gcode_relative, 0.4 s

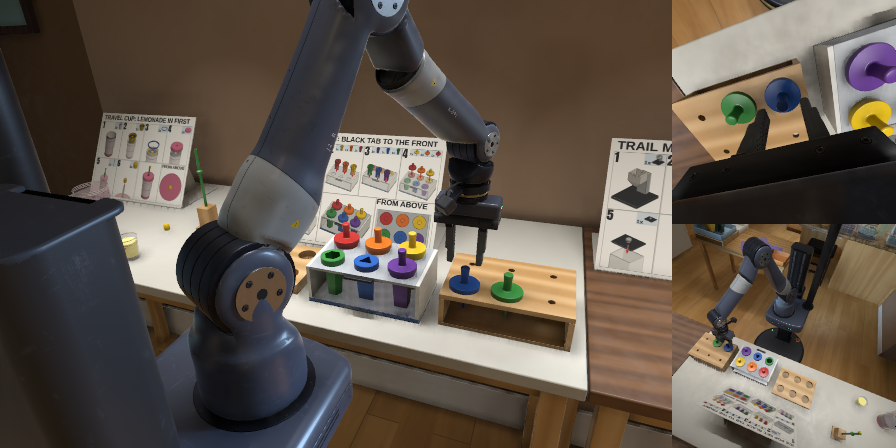R 471 -202 140, 0 0 -100, 0 100 0, 42. Base. Camera -326 -326 596, 81 39 -43, 41 -91 -6

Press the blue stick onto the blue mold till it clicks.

G91 G1 X0.4 Y-0.2 Z-19.0
